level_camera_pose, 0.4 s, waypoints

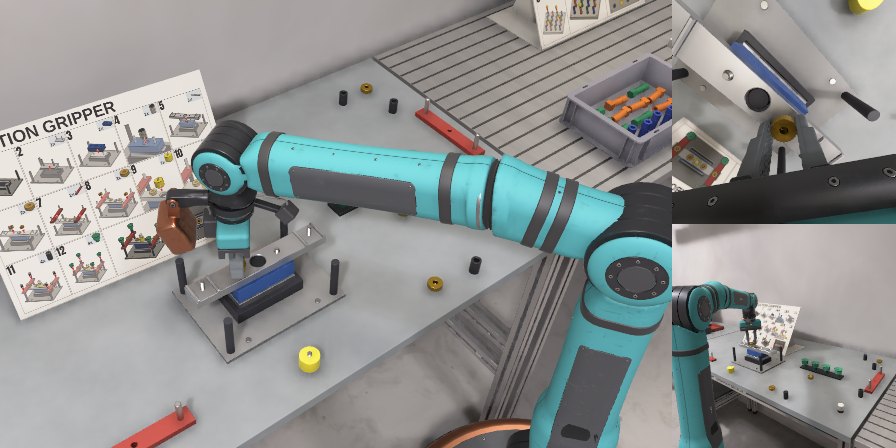R -118 924 807, 0 100 0, 8 0 -100, 26. Base. Camera 1031, 3 72 70, 100 -4 0
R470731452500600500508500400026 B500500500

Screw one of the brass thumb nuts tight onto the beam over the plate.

R471731452501600500420500440015
